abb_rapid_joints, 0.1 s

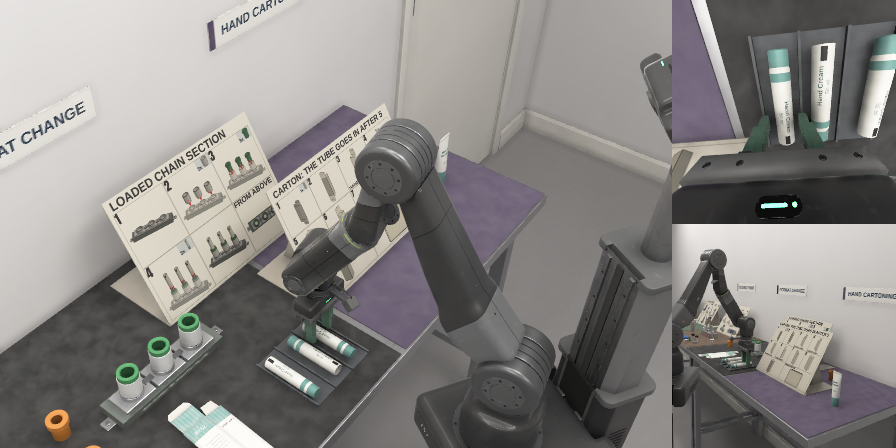R joints 49 41 104 0 35 11, 283 -351 27, 0 0 -100, 86 51 0, 41. Torso joints 501. Base. Camera 669 663 1307, -28 -69 -67, -93 37 2
MoveAbsJ [48.5,41.1,103.9,0.1,35.2,10.7], vmax, fine, tool0;
g_MoveTo 41.3;
Set_torso [500.5];
Set_base [0.0,0.0,0.0];

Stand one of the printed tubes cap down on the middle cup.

MoveAbsJ [48.6,41.0,104.2,0.4,34.6,9.9], vmax, fine, tool0;
g_MoveTo 37.3;
